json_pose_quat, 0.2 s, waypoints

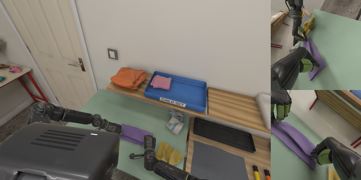R 473 -43 37, 42 13 -90, 86 27 44, 0, tips 15 39 125, 25 49 125, 4 50 127, -12 47 121, -28 49 110. L 446 170 35, 35 0 -94, 1 100 1, 0, tips 9 -52 122, 18 -43 123, 4 -56 128, -12 -46 120, -28 -49 109. Base. Camera 28 -136 923, 69 28 -67, 37 -93 0
{"right": {"position": [0.473, -0.043, 0.037], "rotation": [0.135, 0.577, 0.785, 0.183], "gripper": 0.000, "thumb": [0.015, 0.039, 0.125], "index": [0.025, 0.049, 0.125], "middle": [0.004, 0.050, 0.127], "ring": [-0.012, 0.047, 0.121], "little": [-0.028, 0.049, 0.110]}, "left": {"position": [0.446, 0.170, 0.035], "rotation": [0.177, 0.004, 0.984, 0.003], "gripper": 0.000, "thumb": [0.009, -0.052, 0.122], "index": [0.018, -0.043, 0.123], "middle": [0.004, -0.056, 0.128], "ring": [-0.012, -0.046, 0.120], "little": [-0.028, -0.049, 0.109]}, "base": [0.000, 0.000, 0.000]}

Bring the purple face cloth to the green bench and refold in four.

{"right": {"thumb": [0.017, 0.062, 0.115], "index": [0.020, 0.037, 0.120], "middle": [0.005, 0.041, 0.123]}, "left": {"rotation": [0.175, 0.004, 0.985, 0.004], "gripper": 0.001, "thumb": [0.017, -0.067, 0.115], "index": [0.020, -0.036, 0.119], "middle": [0.005, -0.043, 0.122], "little": [-0.027, -0.049, 0.109]}}
